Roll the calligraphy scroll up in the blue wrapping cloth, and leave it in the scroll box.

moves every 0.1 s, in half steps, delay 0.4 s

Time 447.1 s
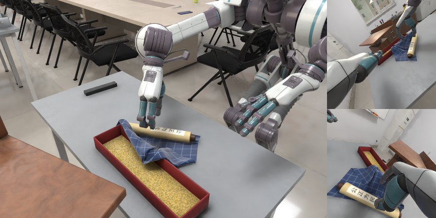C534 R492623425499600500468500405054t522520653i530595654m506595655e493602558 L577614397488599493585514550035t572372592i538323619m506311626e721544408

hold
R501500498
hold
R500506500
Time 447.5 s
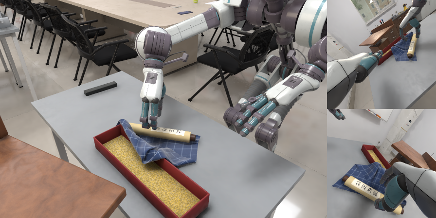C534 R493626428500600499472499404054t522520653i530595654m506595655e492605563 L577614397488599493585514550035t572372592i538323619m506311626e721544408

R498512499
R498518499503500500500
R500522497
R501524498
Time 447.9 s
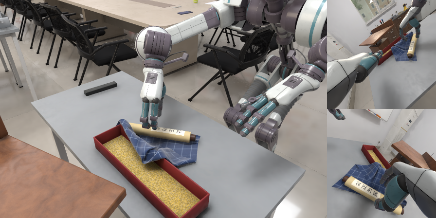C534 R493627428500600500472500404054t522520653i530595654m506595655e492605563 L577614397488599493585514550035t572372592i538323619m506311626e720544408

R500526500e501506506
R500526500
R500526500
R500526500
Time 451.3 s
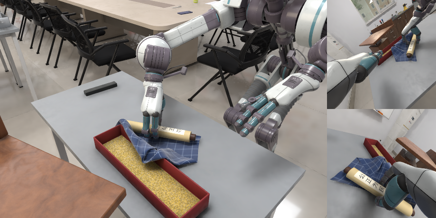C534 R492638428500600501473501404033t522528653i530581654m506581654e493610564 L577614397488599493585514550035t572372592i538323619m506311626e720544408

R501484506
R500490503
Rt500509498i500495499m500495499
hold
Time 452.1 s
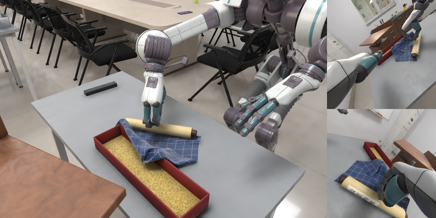C534 R493631430500600501473501404000t523549648i530567651m506571651e492607565 L577614397488599493585514550035t572372592i538323619m506311626e720544408

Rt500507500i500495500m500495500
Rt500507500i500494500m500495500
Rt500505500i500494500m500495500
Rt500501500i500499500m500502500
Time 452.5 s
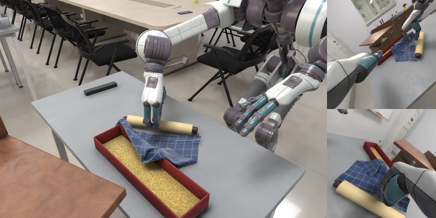C534 R493631430500600501473501404010t521541653i530572655m506571655e492607565 L577614397488599493585514550035t572372592i538323619m506311626e720544408

R502500504t500495500i500506500m500507500
R504500511t500491500i500511500m500511500
R507498518t500489500i500513500m500511500
R509498522500502500500t500489500i500512500m500511500
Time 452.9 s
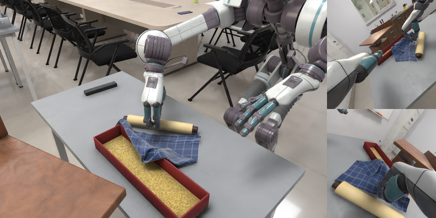C534 R493631430500600501473501404000t521547653i530566655m506566655e492607565 L577614397488599493585514550035t572372592i538323619m506311626e720544408

R510500523498502499500t500489500i500511500m500511500e493498525
R510500523t500489500i500510500m500511500
R508498519t500489500i500510500m500511500
R508498516500500500500t500489500i500511500m500511500
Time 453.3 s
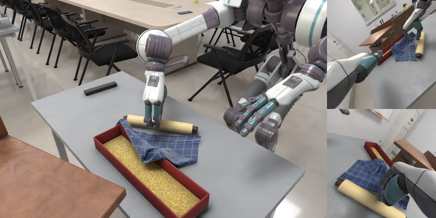C534 R495631434500600501472501404024t521536653i530581655m506580655e491608568 L577614397488599493585514550035t572372592i538323619m506311626e720544408

R504500511t500489500i500511500m500510500
hold
hold
R500500500
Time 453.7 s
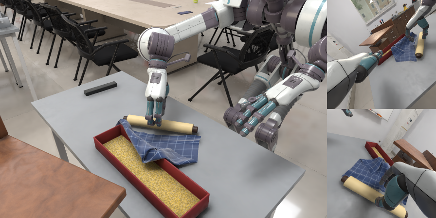C534 R497631438500600500472500404052t521522653i530594655m506595655e490608573 L577614397488599493585514550035t572372592i538323619m506311626e720544408

Rt500504500i500499500m500499500
R500504500t500505500i500496500m500496500
R502510501500502500500i500495500
R502518501t500505500i500498500m500499500
R500522500t500499500i500499500m500499500
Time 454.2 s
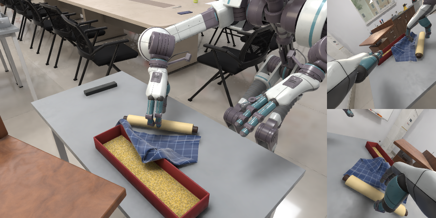C534 R497631438500600500472500404065t521516653i530601655m506601655e490608573 L577614397488599493585514550035t572372592i538323619m506311626e720544408

R500526500t500499500i500499500
R500528500
R500526500
R500522500
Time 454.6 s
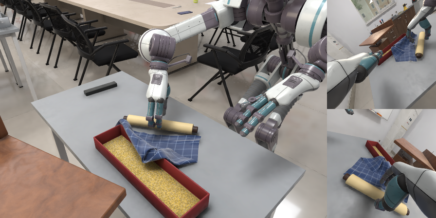C534 R497634439500600500471500404056t521521653i530597655m506598655e491610574 L577614397488599493585514550035t572372592i538323619m506311626e720544408

R500518500
R500512500
R500508500
hold
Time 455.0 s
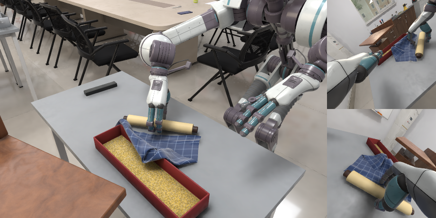C534 R497639438500600500471500404057t521519653i530596655m506597655e492612575 L577614397488599493585514550035t572372592i538323619m506311626e720544408

R500502500
hold
hold
Rt500502500i500496500m500497500
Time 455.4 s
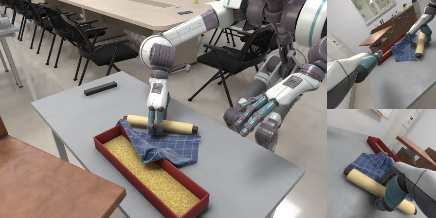C534 R497641439500600500471500404057t521519653i530596655m506597655e492613575 L577614397488599493585514550035t572372592i538323619m506311626e720544408

Rt500505500i500494500m500495500
Ri500494500m500495500
Rt500505500i500493500m500495500
Rt500504500i500493500m500495500
Rt500499500i500493500m500495500
Ri500493500m500495500
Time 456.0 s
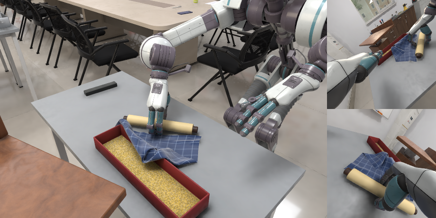C534 R497641438500600500471500404048t521523653i530591655m506592655e492613575 L577614397488599493585514550035t572372592i538323619m506311626e720544408

Ri500493500m500495500
Ri500493500m500495500
Ri500499499m500495500
R499502502m500495500
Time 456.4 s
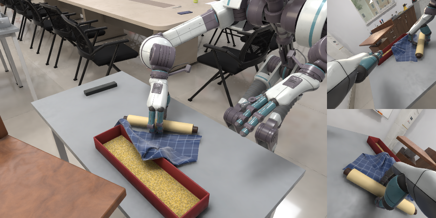C534 R497641439500600500471500404040t521524654i530582655m506586655e492613575 L577614397488599493585514550035t572372592i538323619m506311626e720544408

Rm500495500
Rm500495500
Rt500508499i500497499m500499499
R500500500t501514498i500493499m500497498
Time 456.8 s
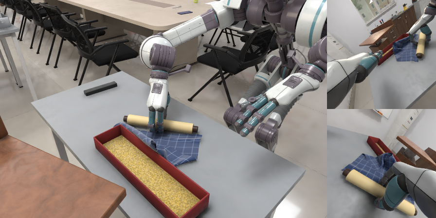C534 R497642439500600500471500404037t521522654i530579655m506580655e492614575 L577614397488599493585514550035t572372592i538323619m506311626e720544408

Rt501519497i500490498m500496498
Rm500495498
R500498500t501517497i500490497m500494498
R501494498
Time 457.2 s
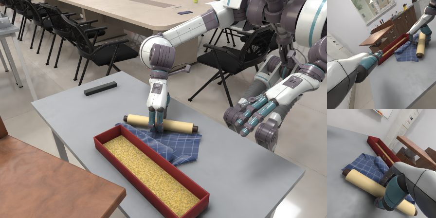C534 R497642439500600500471500404034t521524653i530579654m506579655e492614575 L577614397488599493585514550035t572372592i538323619m506311626e720544408

R501488498500500503500t501517497
R500484497
R498482499
R499480502
R500480503
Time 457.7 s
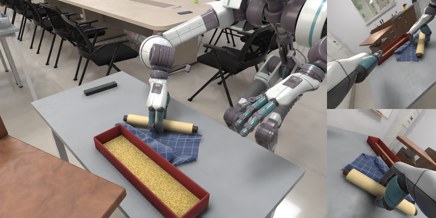C534 R497641439500600500471500404032t521525653i530578654m506578655e492613575 L577614397488599493585514550035t572372592i538323619m506311626e720544408

R502480501
R501480498
R501482498
R500488500e496488499
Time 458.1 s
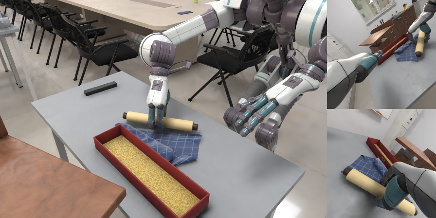C534 R497638438499600500471500404032t521525653i530578654m506578655e492612574 L577614397488599493585514550035t572372592i538323619m506311626e720544408

hold
hold
hold
R491494508501502498500
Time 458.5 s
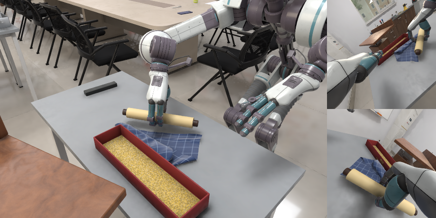C534 R497634438499600500471500404032t521525653i530578654m506578655e491610573 L577614397488599493585514550035t572372592i538323619m506311626e720544408

R483488515501504498500
R475484519500508500500
R474484521500508500500
R470482523500508500500
